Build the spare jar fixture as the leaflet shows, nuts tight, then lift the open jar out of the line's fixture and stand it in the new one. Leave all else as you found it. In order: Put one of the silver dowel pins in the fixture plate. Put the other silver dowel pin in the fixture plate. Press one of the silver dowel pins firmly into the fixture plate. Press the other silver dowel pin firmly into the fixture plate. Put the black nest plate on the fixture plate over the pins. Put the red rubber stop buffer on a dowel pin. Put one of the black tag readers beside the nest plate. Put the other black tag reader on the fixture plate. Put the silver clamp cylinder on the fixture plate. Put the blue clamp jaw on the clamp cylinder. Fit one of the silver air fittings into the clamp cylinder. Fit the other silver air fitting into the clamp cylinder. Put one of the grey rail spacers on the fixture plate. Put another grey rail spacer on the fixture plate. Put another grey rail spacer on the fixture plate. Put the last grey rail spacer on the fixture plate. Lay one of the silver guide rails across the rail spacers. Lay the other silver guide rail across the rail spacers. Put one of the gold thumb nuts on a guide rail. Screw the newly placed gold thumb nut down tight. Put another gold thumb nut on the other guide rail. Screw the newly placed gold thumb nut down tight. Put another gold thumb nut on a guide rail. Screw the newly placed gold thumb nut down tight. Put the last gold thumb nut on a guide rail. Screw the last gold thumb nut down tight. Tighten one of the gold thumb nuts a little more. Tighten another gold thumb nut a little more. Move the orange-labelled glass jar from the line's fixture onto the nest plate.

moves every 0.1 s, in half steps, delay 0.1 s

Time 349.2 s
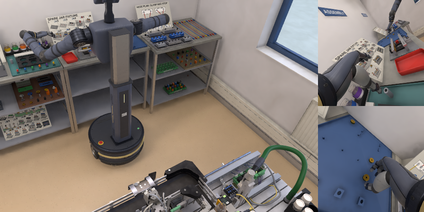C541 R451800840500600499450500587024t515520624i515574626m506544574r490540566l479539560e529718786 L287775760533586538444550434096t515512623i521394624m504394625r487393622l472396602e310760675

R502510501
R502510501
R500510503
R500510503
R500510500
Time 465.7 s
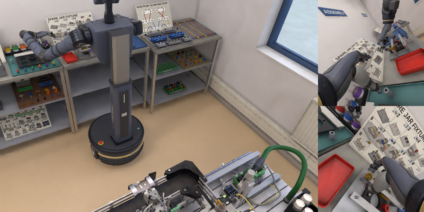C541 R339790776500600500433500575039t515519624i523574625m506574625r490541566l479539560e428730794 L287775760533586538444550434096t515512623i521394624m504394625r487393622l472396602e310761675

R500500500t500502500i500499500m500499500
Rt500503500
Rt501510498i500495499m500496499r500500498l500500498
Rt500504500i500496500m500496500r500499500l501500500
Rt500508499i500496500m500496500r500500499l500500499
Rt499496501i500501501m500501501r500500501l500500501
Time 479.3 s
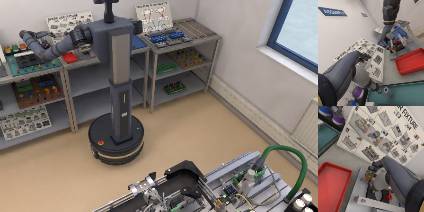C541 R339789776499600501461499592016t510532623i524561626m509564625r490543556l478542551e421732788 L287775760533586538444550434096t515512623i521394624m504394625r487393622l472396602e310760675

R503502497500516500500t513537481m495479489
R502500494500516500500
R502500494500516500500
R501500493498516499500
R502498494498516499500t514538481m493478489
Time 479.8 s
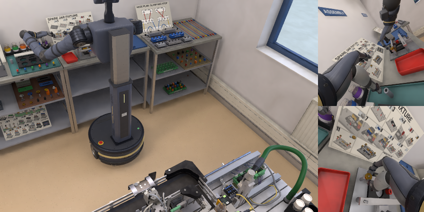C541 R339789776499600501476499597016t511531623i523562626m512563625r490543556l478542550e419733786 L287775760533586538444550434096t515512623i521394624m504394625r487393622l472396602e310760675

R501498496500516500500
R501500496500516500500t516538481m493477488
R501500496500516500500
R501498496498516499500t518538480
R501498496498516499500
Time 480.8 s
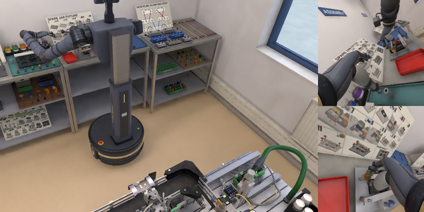C541 R340790777500600500499500600014t513532623i529562626m510560624r490543556l478542550e415734781 L288775760532587538444550434096t515512623i521394624m504394625r487393622l472396602e310760675

R491496495499506502500
R489498494499508502500 L497502497
R489496494499512502500m496484490
R485496496500508503500t505534483i502478491m499495498
hold
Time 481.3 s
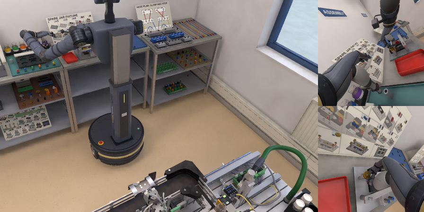C541 R341790776501600500507500600003t516536622i517563626m505544615r490543556l478542550e413734780 L288775760532587538444550434096t515512623i521394624m504394625r487393622l472396602e310760675

Rt504530485i503474490
R485498503t506531484i500475490 L496502502
L496502502
Rt507534482i492474490m499495499
R483496496
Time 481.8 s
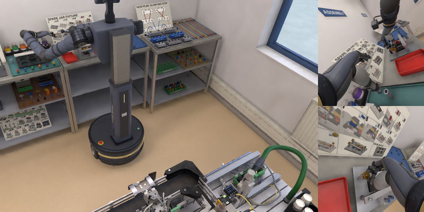C541 R341790776501600500508500600002t511538622i525563626m506548618r490543556l478542550e413734780 L288775760532587538444550434096t515512623i521394624m504394625r487393622l472396602e310760675

hold
R497502500500500500500t510533483i494472489m501493497
hold
hold
Ri492478490m502488494
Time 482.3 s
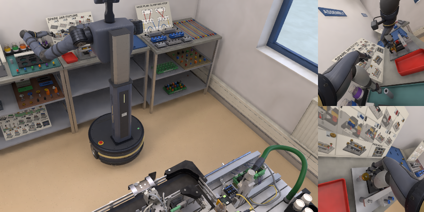C541 R342790778502600501510499600000t513549619i527556625m503549621r490543556l478542550e414734780 L287775760532587538444550434096t515512623i521394624m504394625r487393622l472396602e310760675

hold
Rt503508496m500495498
Ri492479490m500495498
Rt502508496
Rt501507496i493481492m500496498l500500501
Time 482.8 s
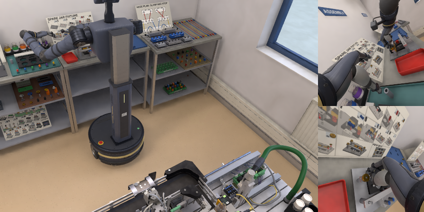C541 R342790778501600501510499599000t518563613i526555625m505542618r490543556l478542550e414734780 L287775760533587538444550434096t515512623i521394624m504394625r487393622l472396602e310760675

Rt500493503i495489495m501507502r500498502l501499503
Rt499471510i498507499m501519505r500498506
Rt500458511i501516499m501529507r500497507l500499505
Rt499460512i501516500m501526508r500499508l500499504
Rt498461511i500513500m501519506
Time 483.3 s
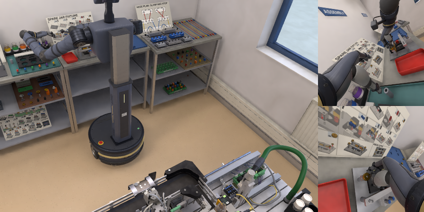C541 R341789778501600502510498600000t517554614i524566625m506558622r490540562l478541555e414734780 L287775760533586538444550434096t515512623i521394624m504394625r487393622l472396602e310760675

Rt499459509i499505500m501509501r500500502l500500502
Rt499454509i499501500r500500501l500500502
Rt499449508i499499500m500504500
Rt499446506
Rt500445505
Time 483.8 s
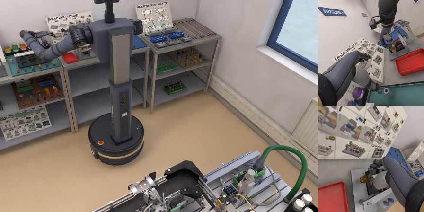C541 R342788780501600502510498599014t516544617i524574625m506573625r490540566l478540558e414733781 L287775760532587538444550434096t515512623i521394624m504394625r487393622l472396602e310760675

Rt501447504l501499501
R491510472t498453502
R488482496499498502500t500502501
R489454501t499523502e493464505
R499450504t500526502e494454508 L506498505
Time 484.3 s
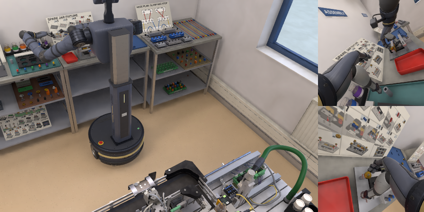C541 R339786776500600500508500600060t515498624i523573625m506573625r490540566l479539559e412731780 L286775759533586538444550434096t515512623i521394624m504394625r487393622l472396602e310760674

R502458501
R500478500t500507499
hold
R500500500 L498500499
R500500500
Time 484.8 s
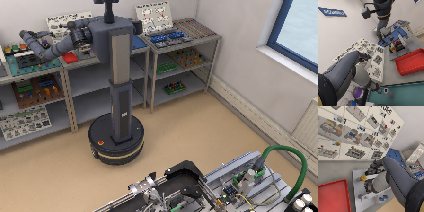C541 R339779776500600500508500600038t515520624i523573625m506573625r490540566l479539559e412726781 L287775760533586538444550434096t515512623i521394624m504394625r487393622l472396602e310760675

hold
Rt499495501i499506501m499494497
Rt500485502i497518502m499482485
Rt500474500i495526500m499472466
Rt500473498i493524497m500477459 L500500500
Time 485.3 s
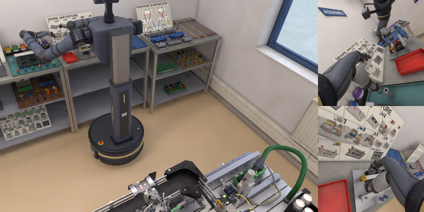C541 R339779776500600500508500600047t515511626i522585628m505561616r490540566l479539559e412726781 L287775760533586538444550434096t515512623i521394624m504394625r487393622l472396602e310760675

Rt500481497i494515496m501489466
hold
Ri499503499m501500492
hold
hold
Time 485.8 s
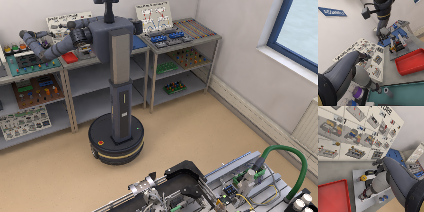C541 R339779776500600500508500600072t515488623i515606624m506544575r490540566l479539559e412726781 L287775760533586538444550434096t515512623i521394624m504394625r487393622l472396602e310760675

hold
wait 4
R514500508500498500500t500506502i500488502
R531500522500496500500t500512502i500482502
R549500535500492500500t500511501i500484501
R564500544500490500500t500512500i500488500e562486557
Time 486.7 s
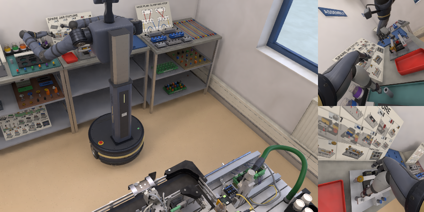C541 R345779780500600500504500600054t515498625i515589626m506544574r490540566l479539559e418726787 L287775760533586538444550434096t515512623i521394624m504394625r487393622l472396602e310760675

R571500549500490500500t500509499i500489500e570472559
R569500548500490500500t500511500i500488500
R568498547500490500500t500512500i500495500
R568496547500492500500t500512500i500495500
R566496548498490499500t500499500i500498500
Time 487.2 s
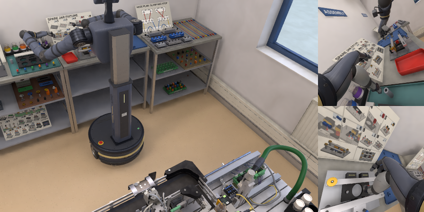C541 R364779794499600501495499600032t515514625i515577625m506544574r490540566l479539559e439721801 L287775760533586538444550434096t515512623i521394624m504394625r487393622l472396602e310760675

R566500548498490499500t500501500i500493499m500500499r500500499l500500499
R567502551500490500500t500501500i500499500m499500500r500500501l500500501
R565502553500490500500t500505500m500500501r500500501
R564500551500490500500t500505500m500500501l500500501
R564498549500490500500i500497500r500500499
